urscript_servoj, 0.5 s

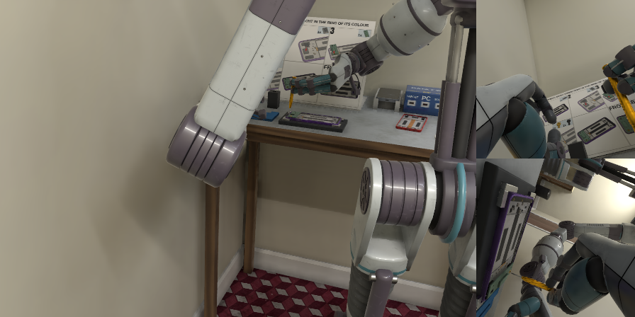R joints 89 -2 -135 59 -161 -77 146, 535 283 933, -16 97 -20, -99 -16 2, 1, tips 21 45 153, 33 66 155, 9 67 154. L joints -5 24 7 94 -11 26 51, 617 390 904, 88 -31 -36, -41 -11 -91, 3, tips 24 -41 133, 27 -75 135, 9 -54 93. Torso joints 567. Base. Camera -870 237 1254, 92 13 -37, 16 -99 3
servoj([1.5457, -0.0287, -2.3524, 1.0294, -2.8103, -1.3394, 2.5538]) # right
rq_move(253) # right
set_thumb([0.021, 0.045, 0.153]) # right
set_index([0.033, 0.066, 0.155]) # right
set_middle([0.009, 0.067, 0.154]) # right
servoj([-0.0944, 0.4269, 0.1256, 1.6479, -0.1917, 0.4455, 0.8919]) # left
rq_move(249) # left
set_thumb([0.024, -0.041, 0.133]) # left
set_index([0.027, -0.075, 0.135]) # left
set_middle([0.009, -0.054, 0.093]) # left
set_torso([0.567])
set_base([0.000, 0.000, 0.0000])

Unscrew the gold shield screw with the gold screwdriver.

servoj([1.5400, -0.0315, -2.3545, 1.0204, -2.8114, -1.3440, 2.5523]) # right
rq_move(255) # right
set_thumb([0.023, 0.056, 0.150]) # right
set_index([0.032, 0.061, 0.153]) # right
set_middle([0.008, 0.062, 0.151]) # right
rq_move(248) # left
set_thumb([0.024, -0.042, 0.132]) # left
set_middle([0.009, -0.054, 0.092]) # left
set_base([0.000, 0.000, -0.0001])
